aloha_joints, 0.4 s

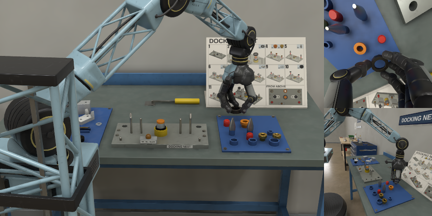R joints 45 51 11 72 -10 58 -94, 702 -519 60, 1 0 -100, 48 88 0, 42, tips 0 -28 175, 30 19 176, 0 37 179, -30 18 176. Torso joints 478. Base. Camera -911 -462 750, 91 13 -40, 14 -99 -1
[0.791, 0.883, 0.193, 1.260, -0.171, 1.009, -1.648, 0.28, 0.000, -0.028, 0.175, 0.030, 0.019, 0.176, 0.000, 0.037, 0.179, -0.030, 0.018, 0.176, 0.478, 0.000, 0.000, 0.000]

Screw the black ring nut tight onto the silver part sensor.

[0.807, 0.689, 0.249, 1.530, -0.199, 0.948, -1.762, 0.18, 0.000, -0.008, 0.168, 0.030, 0.015, 0.175, 0.000, 0.011, 0.172, -0.030, 0.015, 0.175, 0.478, 0.000, 0.000, 0.000]
